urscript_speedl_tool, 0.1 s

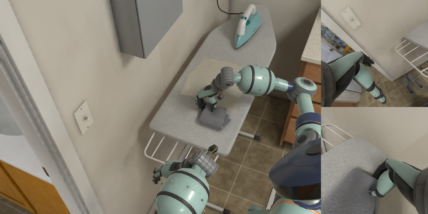R 112 1190 1063, 13 99 -6, -88 14 46, 30, tips 15 24 124, 21 69 125, 4 70 126, -12 70 122. L -36 1036 608, 0 100 0, 89 0 -46, 96, tips 15 12 123, 21 -106 124, 4 -106 125, -13 -107 122. Camera 2097, -6 74 67, 100 8 0

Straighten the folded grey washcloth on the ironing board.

speedl(in_tool([0.005, 0.018, 0.005, -0.06, -0.01, -0.01]), a=5) # right
rq_move(149) # right
set_thumb([0.000, -0.050, 0.000]) # right
set_index([0.002, 0.035, 0.001]) # right
set_middle([0.000, 0.040, -0.001]) # right
set_ring([0.000, 0.030, 0.000]) # right
speedl(in_tool([0.000, 0.000, 0.000, 0.00, 0.00, 0.00]), a=5) # left
rq_move(0) # left
set_thumb([0.000, 0.000, 0.000]) # left
set_index([0.000, 0.000, 0.000]) # left
set_middle([0.000, 0.000, 0.000]) # left
set_ring([0.000, 0.000, 0.000]) # left
